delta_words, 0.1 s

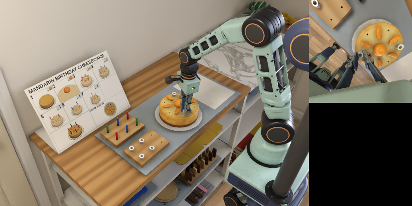R 145 907 1026, 0 100 0, -38 0 93, 18. Base. Camera 1016, 1 65 76, 100 -1 0

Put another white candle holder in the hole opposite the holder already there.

R down 2 tipaway 0 close 10 B500500500
